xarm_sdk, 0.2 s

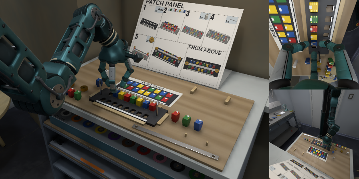R 527 -149 60, 0 0 -100, -53 85 0, 33, tips 0 -25 152, 22 13 153, -21 12 152. Base. Camera -177 -289 464, 86 9 -51, 10 -99 0
arm.set_servo_cartesian([526.6, -149.1, 60.2, 179.9, 0.2, -148.1])
arm.set_gripper_position(190)
arm.move_thumb(0.0, -25.0, 152.2)
arm.move_index(21.7, 12.5, 152.6)
arm.move_middle(-21.2, 12.2, 152.3)
base.move(0.0, 0.0, 0.0)

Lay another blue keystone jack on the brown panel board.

arm.set_servo_cartesian([525.5, -150.1, 41.1, 180.0, 0.0, -148.2])
arm.set_gripper_position(193)
arm.move_thumb(0.0, -24.5, 151.8)
arm.move_index(21.2, 12.7, 152.5)
arm.move_middle(-21.6, 12.3, 152.4)
